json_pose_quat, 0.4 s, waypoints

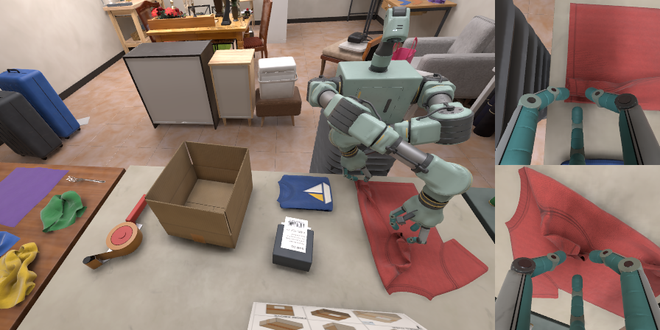R 572 30 885, 5 0 -100, -100 1 -5, 41, tips 0 -28 147, 25 14 146, -25 14 146. L 322 -44 860, 0 50 -86, 85 46 27, 28, tips 0 22 147, 19 -11 146, -19 -11 146. Base. Camera 965 -385 1561, -69 -13 -71, -12 99 -7
{"right": {"position": [0.572, 0.030, 0.885], "rotation": [0.020, -0.704, 0.710, -0.018], "gripper": 0.041, "thumb": [0.000, -0.028, 0.147], "index": [0.025, 0.014, 0.146], "middle": [-0.025, 0.014, 0.146]}, "left": {"position": [0.322, -0.044, 0.860], "rotation": [0.124, -0.468, -0.845, -0.228], "gripper": 0.028, "thumb": [0.000, 0.022, 0.147], "index": [0.019, -0.011, 0.146], "middle": [-0.019, -0.011, 0.146]}, "base": [0.000, 0.000, 0.000]}

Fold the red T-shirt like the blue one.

{"right": {"position": [0.574, 0.032, 0.882], "rotation": [0.014, -0.810, 0.585, -0.017]}, "left": {"position": [0.322, -0.043, 0.858], "index": [0.020, -0.012, 0.146]}}
